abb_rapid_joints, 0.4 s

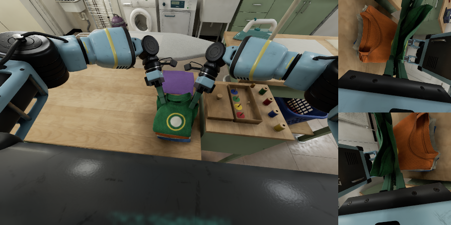R joints 115 21 -105 73 138 -86 -39, 463 -61 938, -60 33 -73, 77 0 -64, 8. L joints 116 20 -108 70 141 -87 -41, 474 62 944, -60 -34 -73, -77 0 64, 8. Torso joints 430. Base. Head 6 57. Camera 170 7 1326, 54 5 -84, 10 -100 0
T_ROB_R: MoveAbsJ [114.8,21.1,-105.1,73.1,137.9,-86.3,-38.7], vmax, fine, tool0;
T_ROB_R: g_MoveTo 8.1;
T_ROB_L: MoveAbsJ [116.5,19.8,-107.5,70.0,140.5,-86.9,-40.7], vmax, fine, tool0;
T_ROB_L: g_MoveTo 7.8;
Set_torso [430.4];
Set_base [0.0,0.0,0.0];
Set_head [5.7,57.3];

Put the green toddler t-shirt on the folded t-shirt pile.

T_ROB_R: MoveAbsJ [110.8,16.7,-104.9,61.9,139.1,-92.0,-42.9], vmax, fine, tool0;
T_ROB_R: g_MoveTo 5.5;
T_ROB_L: MoveAbsJ [112.7,14.6,-109.3,57.7,143.2,-92.4,-45.8], vmax, fine, tool0;
T_ROB_L: g_MoveTo 5.0;
Set_torso [429.6];
Set_base [0.0,0.1,0.0];
